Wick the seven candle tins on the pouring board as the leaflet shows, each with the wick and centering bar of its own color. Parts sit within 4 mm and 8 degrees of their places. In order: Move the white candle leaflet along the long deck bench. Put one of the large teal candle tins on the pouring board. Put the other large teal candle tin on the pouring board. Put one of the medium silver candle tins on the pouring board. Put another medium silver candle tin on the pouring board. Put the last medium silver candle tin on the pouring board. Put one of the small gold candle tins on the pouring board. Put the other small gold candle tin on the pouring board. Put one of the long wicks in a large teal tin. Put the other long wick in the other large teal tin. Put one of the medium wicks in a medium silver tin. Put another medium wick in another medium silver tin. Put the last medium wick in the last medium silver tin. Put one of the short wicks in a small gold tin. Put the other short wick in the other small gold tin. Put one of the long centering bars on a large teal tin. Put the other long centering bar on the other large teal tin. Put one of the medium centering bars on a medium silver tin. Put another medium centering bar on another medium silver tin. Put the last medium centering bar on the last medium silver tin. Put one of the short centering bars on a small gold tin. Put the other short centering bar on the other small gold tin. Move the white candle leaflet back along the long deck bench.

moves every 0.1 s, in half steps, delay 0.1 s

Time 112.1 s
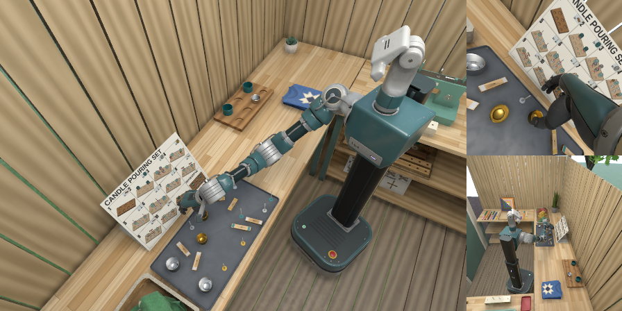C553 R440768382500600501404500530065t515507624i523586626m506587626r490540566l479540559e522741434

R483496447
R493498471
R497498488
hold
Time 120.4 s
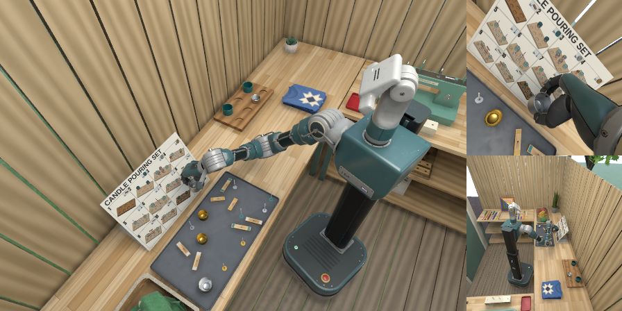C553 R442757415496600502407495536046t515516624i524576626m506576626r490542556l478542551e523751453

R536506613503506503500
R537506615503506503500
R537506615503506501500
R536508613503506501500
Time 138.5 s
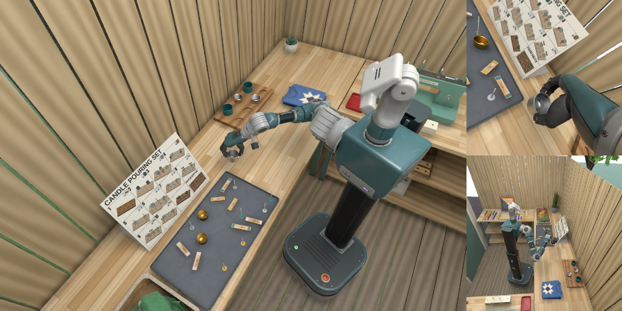C553 R482765457490599502401490500046t515514625i524575625m506575625r490542556l478542551e584737489

R525504613501502504500e553526460
R525504613501502504500e542508477
R525502613501504504500e528506483
R525502613e517504489
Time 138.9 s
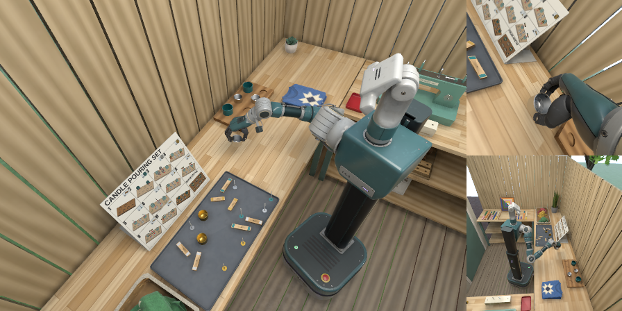C553 R487765481488599502401488501046t515514625i524575625m506575625r490542556l478542551e596741482

R524504611501504502500e512498497
R523502613e507488508
R523500613503502503500e492502501
R523500612501502504500e484506502
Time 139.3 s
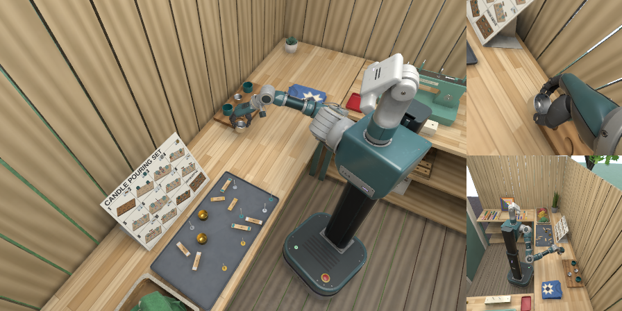C553 R492765504486599502401486503046t515514625i524575625m506575625r490542556l478542551e600740481

R524504611e482494514
R525502613
R525504613503502501500
R523508612
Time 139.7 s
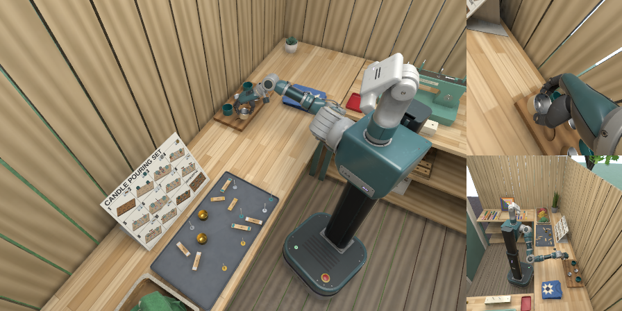C553 R496766528485599502401485504046t515514625i524575625m506575625r490542556l478542551e597739484

R521518603
R518532590
R514540563
R508538531
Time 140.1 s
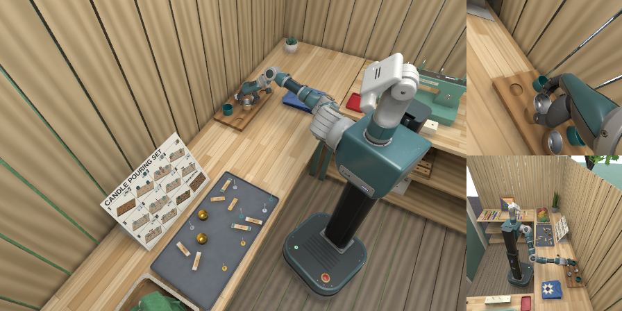C553 R500771548484599503401484505046t515514625i524575625m506575625r490542556l478542551e590735489

R504526509
hold
R499502498
hold
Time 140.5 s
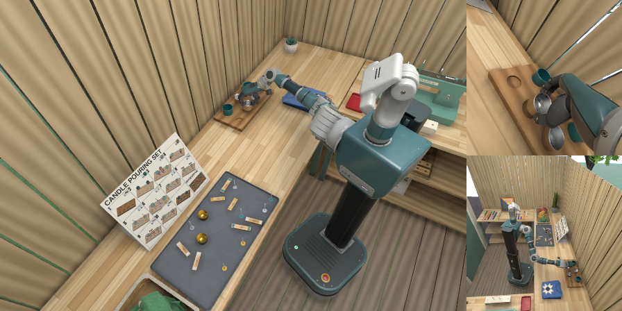C553 R501776551484599503401484505046t515514625i524575625m506575625r490542556l478542551e587736489

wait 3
R500498494
R497498493t502510499m499494498r500501500
hold
R499498496
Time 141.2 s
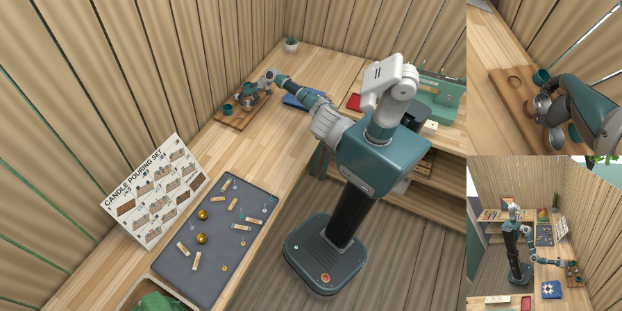C553 R501776551484599503401484505045t516514625i524575625m506574625r490543556l478542551e587736489

hold
Rt499510499
R501500497
R504512499499500503500
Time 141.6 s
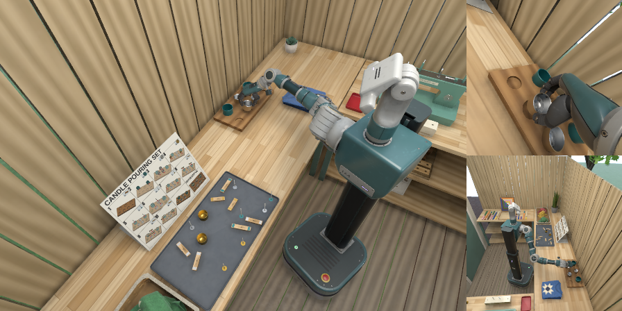C553 R501776551484599503401484505045t516514625i524575625m505574625r490543556l478542551e587736489

R504524500496500506500
R504526500
R501518497
R502510495
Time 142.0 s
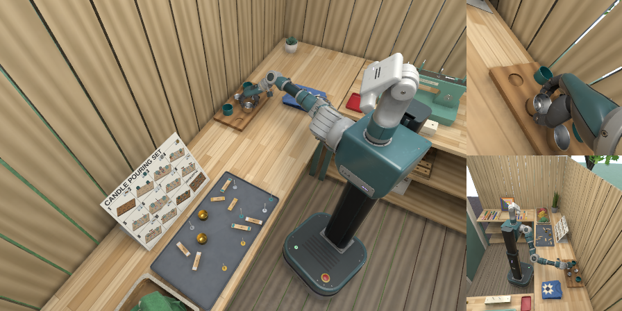C553 R501780551482598501402482505045t516514625i524575625m505574625r490543556l478542551e586738488

R503506497500500496500
R499504498500500489500
R495504498501500480500
R490504497500500474500
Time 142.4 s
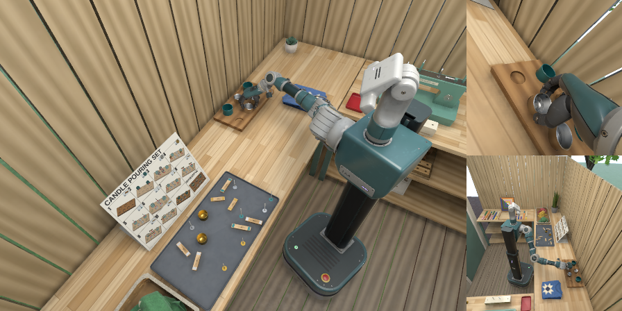C553 R501782551486599501401486505045t516514625i524575625m505574625r490543556l478542551e586738488

R488506498500500472500
R491504499499500481500
Rt499510499m501495499
hold
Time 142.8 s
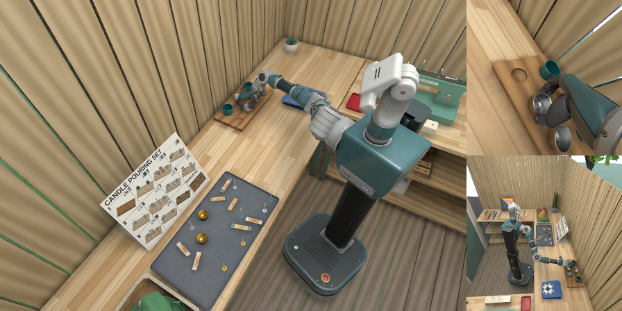C553 R500783551502600501400502505045t516514625i524575625m506574625r490543556l478542551e581732493

hold
Rt499505499i500498500m500497499
Rt500501500i500499500m499499500
Rt500499500i500501500m499501500
Rt500498500i500502500m500501500
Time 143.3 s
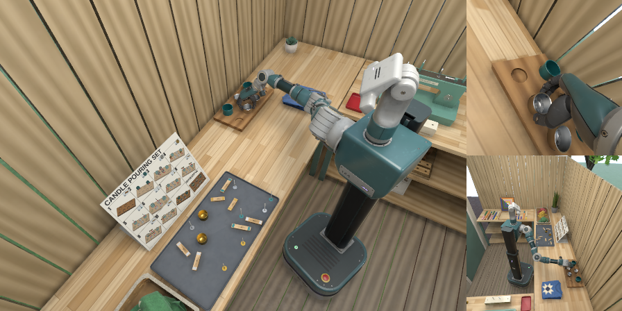C553 R500783551502600501400502505047t515513624i524575625m506575625r490543556l478542551e581732493

Rt500498500i500503500m500502500
Rt500497500i500503500m500503500
Rt500494500i500508500m500509500r500499502l500499501
Rt500497500r500500504l501498505
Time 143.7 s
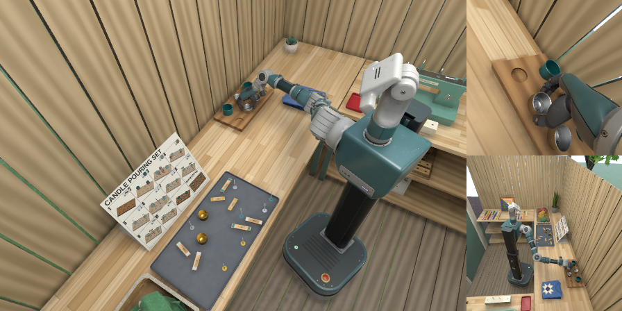C553 R500783551502600501400502505053t515510625i524579625m506578625r490543556l478542551e581732493

Ri499505500r500499504l500499504
Rr500497505l501498504
R497490493r500497504l501498503
R493472481r500499504l501499503
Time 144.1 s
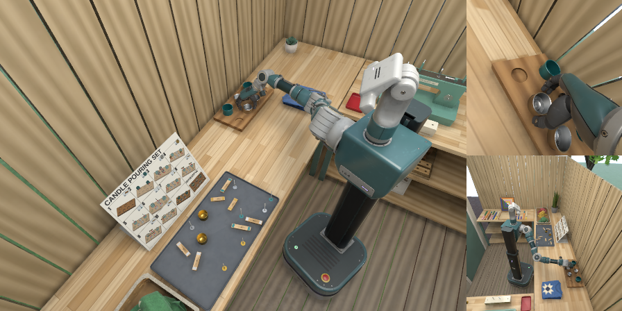C553 R500783551502600501400502505062t515508624i523585625m506585625r490540562l478539556e581732493

R484458459t500502500i500499500m500499500r500500503l500500503
R470458430499502498500t500506500i500497500m500497500r500501501l500501501e506520487
R461466406499504498500t500501500i500499500m501500500r500500501l500501501e502534478
R454476395500506500500t500504500i500497500m500497500
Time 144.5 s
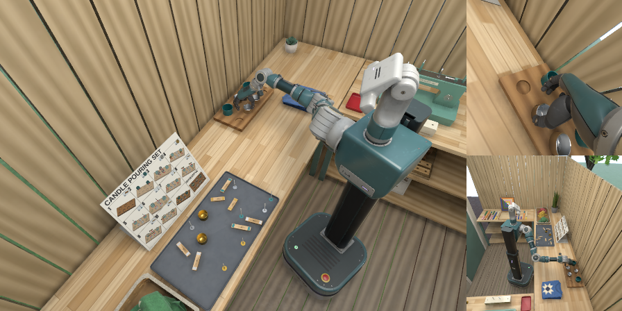C553 R496776541502600501400502506057t515511624i523583625m506583625r490540565l478539559e584733492

R453482392500506500500t499500500i500499500m500499500r500500501
R453486392500508500500
R453486392498508501500t500499500
R455486391498510501500
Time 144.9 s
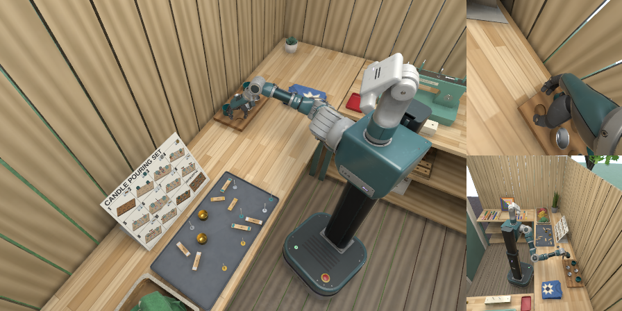C553 R487772520502600501401502511055t515512625i523582625m506582625r490540566l478539559e585739488

R455486391498510501500
R453486392500510500500
R453486392500508500500
R453486392500508500500
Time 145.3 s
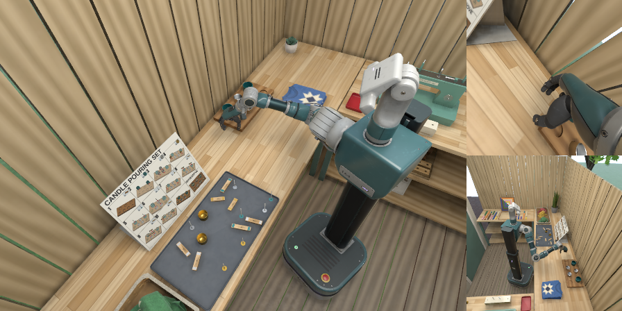C553 R478770499502600501402502518056t515511625i523582625m506582625r490540566l478539559e581743485

R455486391500510500500
R453486392500510500500
R455486391498510501500
R455486391498510501500
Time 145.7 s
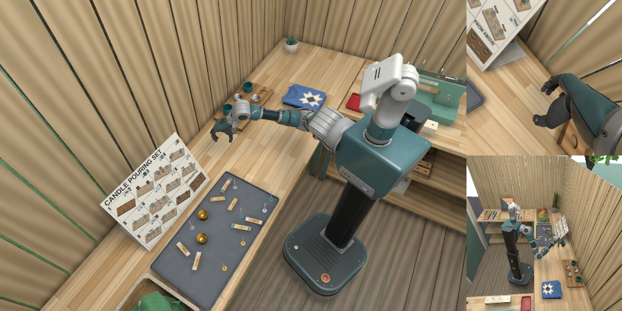C553 R468767477502600500403502525056t515511625i523582625m506582625r490540566l478539559e571747483

R455486391500510500500
R455486391501508502500
R455486391500508500500e411490488
R455486391500508500500e407484483
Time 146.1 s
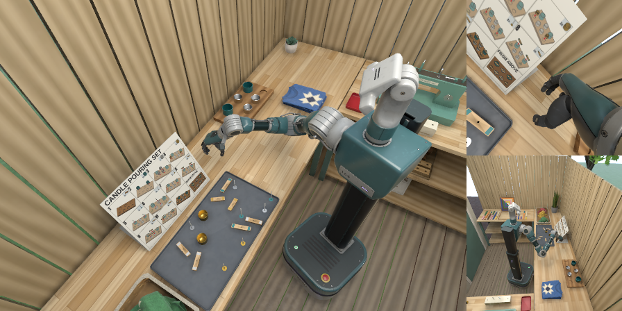C553 R459764455501600500405501531056t515511625i523582625m506582625r490540566l478539559e555749479

R456486393500510500500e405486471
R457486392498510501500e407494455
R457486390498510501500
R457484390498508501500
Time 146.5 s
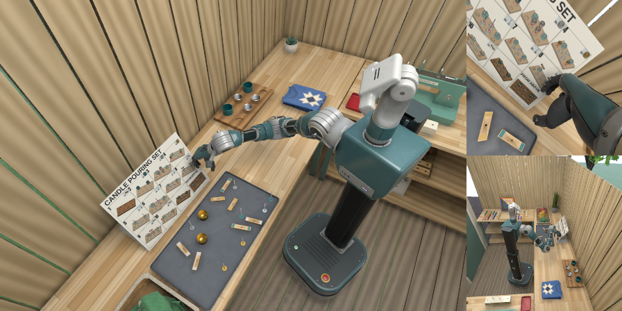C553 R450762434501600500408501538056t515511625i523582625m506582625r490540566l478539559e536746473

R457484390501508502500
R459484391501508502500
R459484391498508501500
R459484390498508501500
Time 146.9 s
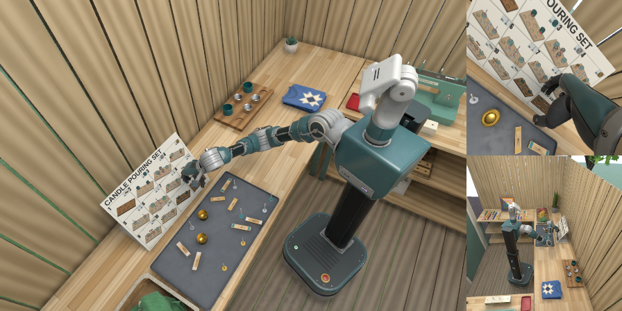C553 R441759412501600501410500544056t515511625i523582625m506582625r490540566l478539559e518746457

R457486390501506502500
R459488391501504502500
R460494393
R460502393
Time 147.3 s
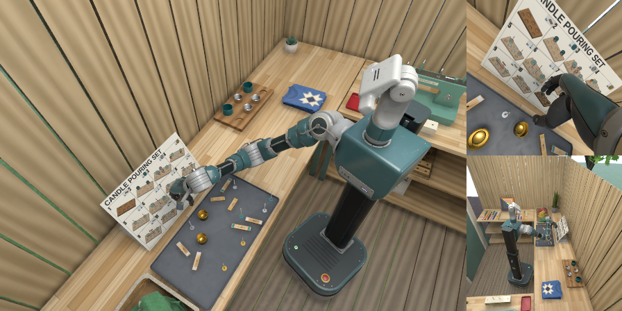C553 R431757391501600501412500548056t515511625i523582625m506582625r490540566l478539559e507744436

R463518401
R470536417
R480548443
R491546471
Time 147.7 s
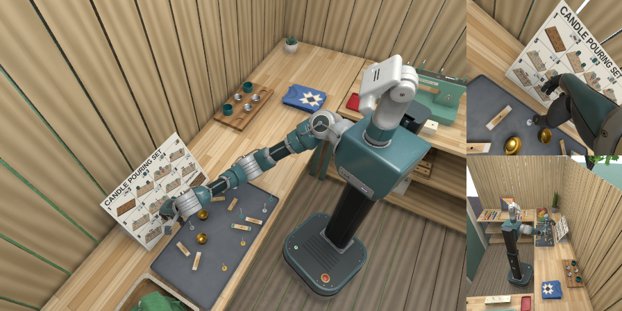C553 R423762372501600501412500548056t515511625i523582625m506582625r490540566l478539559e502740417

R498532490
R502516499
hold
hold
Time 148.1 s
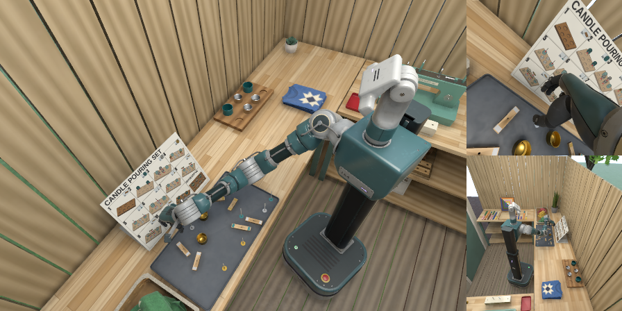C553 R422768370500600500412500548056t515511625i523582625m506582625r490540566l478539559e503741413

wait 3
R505498502
R506498504
hold
hold
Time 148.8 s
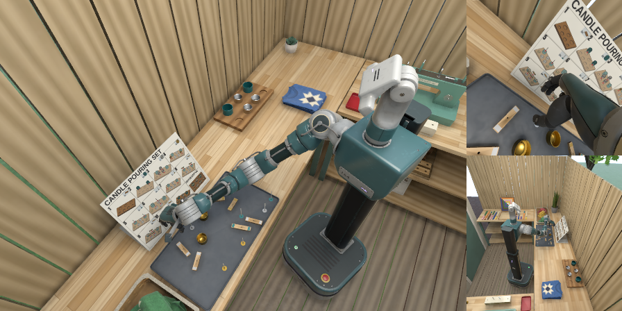C553 R423768370500600500412500548056t515511625i523582625m506582625r490540566l478539559e504741414

hold
B498500500
B488502497
B472505492
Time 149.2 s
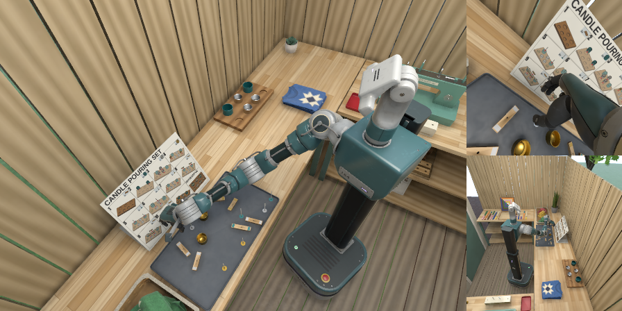C553 R423768370500600500412500548056t515511625i523582625m506582625r490540566l478539559e504741414

B456508488
B447509485
B447509486
B455508488
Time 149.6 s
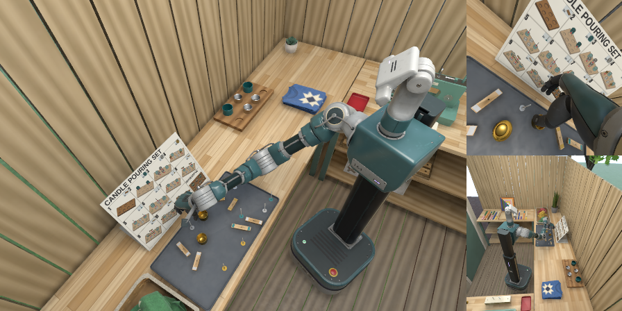C553 R438767385500600500414500551056t515511625i523582625m506582625r490540566l478539559e518741425

B470506492
B487503496
hold
hold
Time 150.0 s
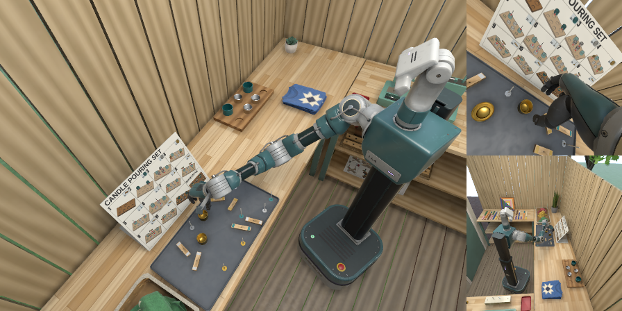C553 R448767394500600500415500553056t515511625i523582625m506582625r490540566l478539559e531741433

hold
hold
hold
hold
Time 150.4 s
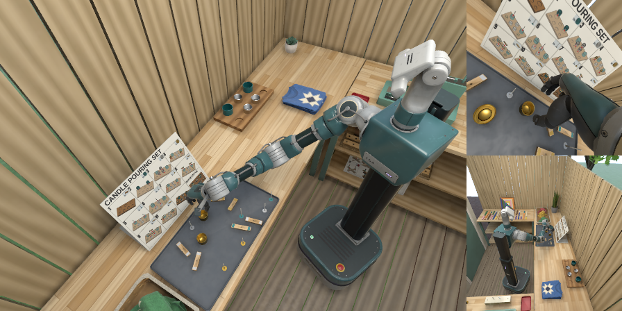C553 R447768393500600500415500553056t515511625i523582625m506582625r490540566l478539559e530741432

hold
hold
hold
R504500498
R504516498
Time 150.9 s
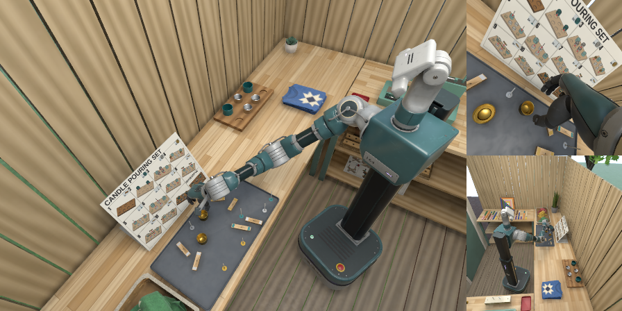C553 R447768393500600500415500553056t515511625i523582625m506582625r490540566l478539559e530741433

R503538497
R503562497
R503574497
R504568500
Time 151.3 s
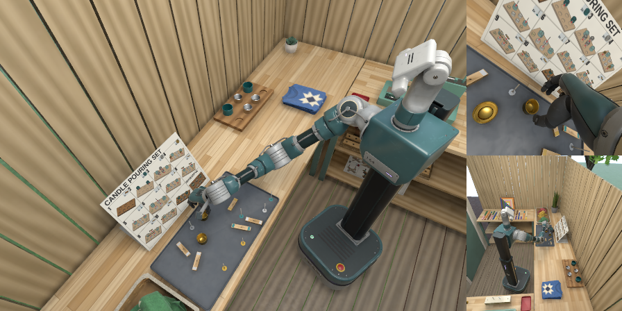C553 R447777393500600500415500553056t515511625i523582625m506582625r490540566l478539559e532743432

R504552500
R502536499
R504528498
hold
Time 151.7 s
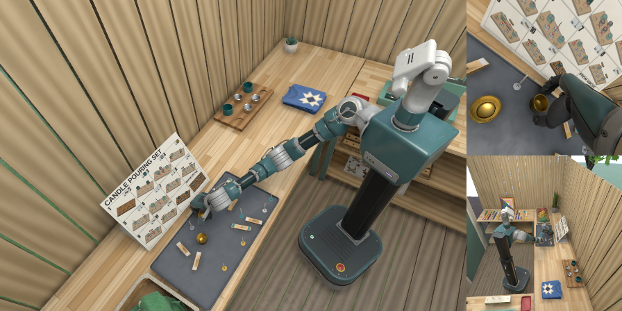C553 R447787393500600500415500553056t515511625i523582625m506582625r490540566l478539559e534746431

R503504501
hold
hold
hold
hold
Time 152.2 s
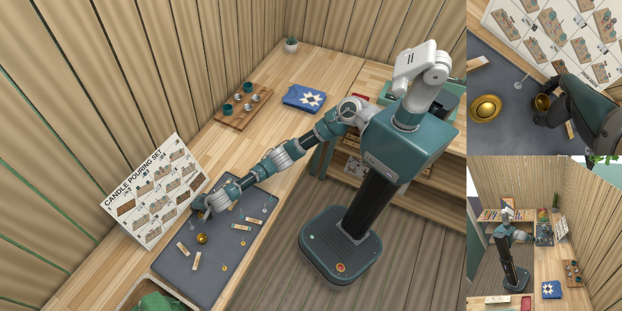C553 R447789393500600500415500553056t515511625i523582625m506582625r490540566l478539559e535746431

hold
R502496499
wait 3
Rt500505500i500495500m500495500
hold
Rt500505500i500495500m500495500
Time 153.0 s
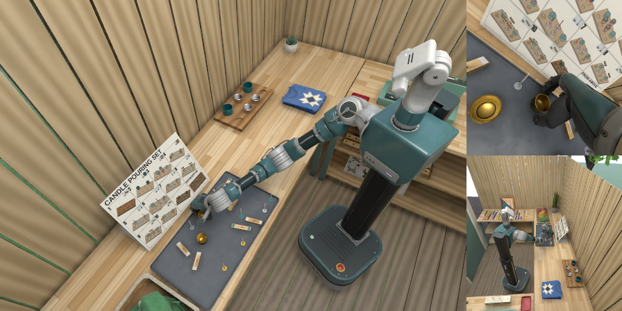C553 R447788393500600500415500553054t515512625i523581625m506581625r490540566l478539559e535746431

Rt500504500i500495500m500495500
Rt500504500i500495500m500495500
Rt500504500i500495500m500495500
Rt500504500i500495500m500495500
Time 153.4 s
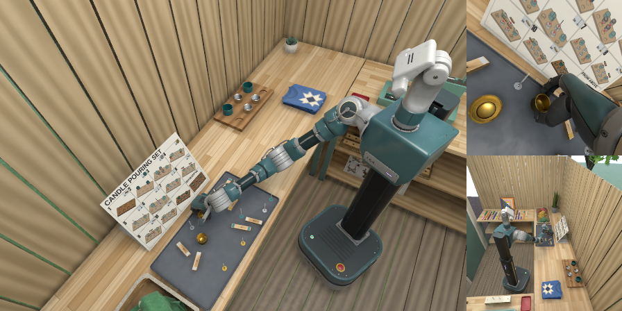C553 R447789393500600500415500553041t515518625i523574625m506574625r490540566l478539559e535746431

Rt500499500i500498500m500495500
R502490499t500504499m500499499
R502476499t500509498i500498499m500498498r500500498l501500498
R503458501t500511498i500497499m500498499r500500497
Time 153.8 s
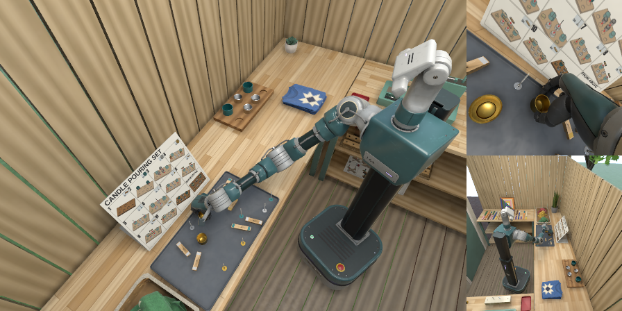C553 R447788393500600500415500553038t515518625i523571625m506571626r490540566l478539559e535746431

R503446501i500495499m500496499r500500497l501500497
R503452501r500500497
R502474499t501508499m500495499r500500497l500500498
Rr500500497l500500498
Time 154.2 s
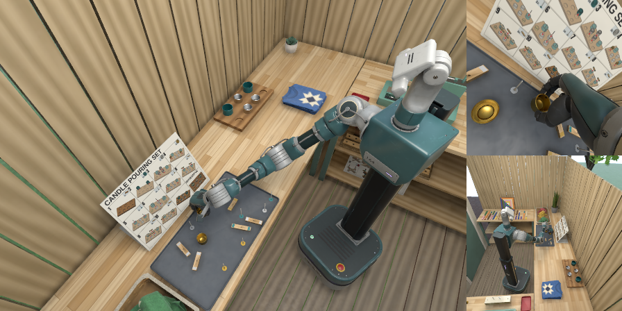C553 R447779393500600500415500553036t515520624i524571625m506572625r490540562l479540556e533744432

R504498498
Rm500496499r500501497l500501498
R505498502
R511496524r500501497l500501498
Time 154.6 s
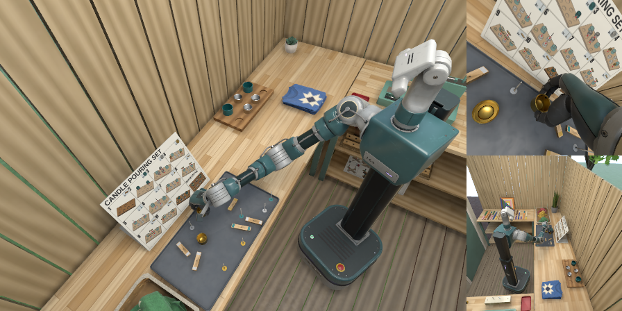C553 R447779393500600500415500553036t515520624i524571625m506571625r490540559l479540554e533744432

R521496550
R533496582501502502500e520520581
R541494600t501509499r500501499l500501499
R546494611501504502500
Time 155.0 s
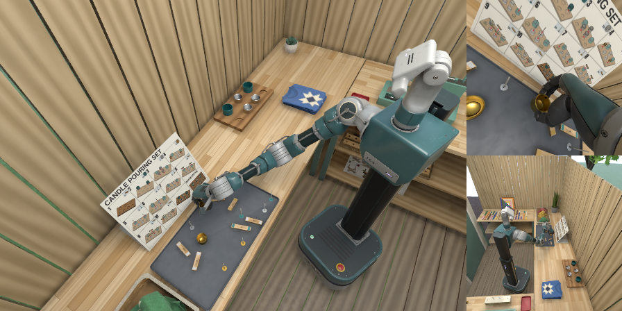C553 R450778401500600500415499553036t515520624i524571625m506571625r490541557l478541552e536747441

R547494613501504502500
R549494612501506502500
R547492613503506501500
R546494611503506501500
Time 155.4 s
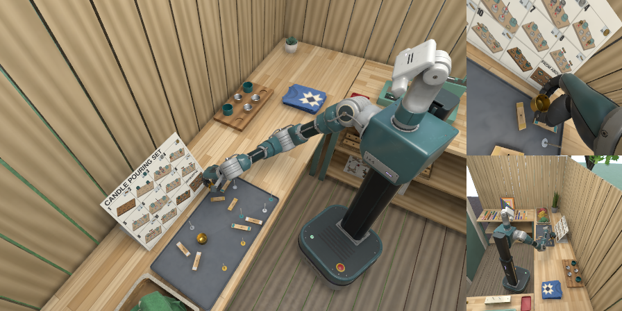C553 R460777424498600501417498555036t515520624i524571625m506571625r490542556l478542551e544750462

R546494611503506501500e554484594
R547494613503506503500e560480593
R547494613503506503500e566478586
R547494613501508502500
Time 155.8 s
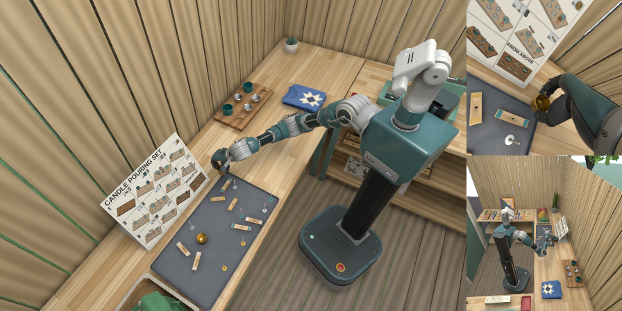C553 R469776446496600502419495558036t515520624i524571625m506571625r490542556l478542551e556748481

R547494613501508502500
R547494613503506503500
R549494612503506503500
R549492612503506503500
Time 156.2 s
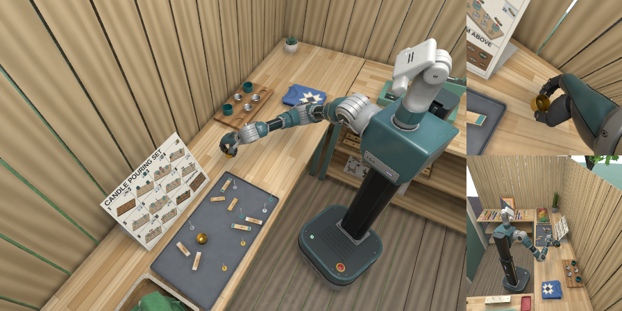C553 R478775469494600503421494561036t515520624i524571625m506571625r490542556l478542551e571745494

R549494612503506503500
R547494613503506503500e579486528
R547494613503506503500e574484523
R548492610503506503500e572484518
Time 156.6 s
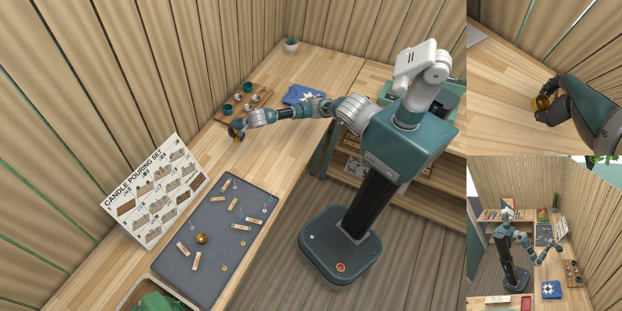C553 R487773492492600505424491564036t515520624i524571625m506571625r490542556l478542551e588743501

R548494610503508503500e567486511
R548494610503508503500e561486509
R546494611502506504500e556484507
R546494609502506504500e549482506
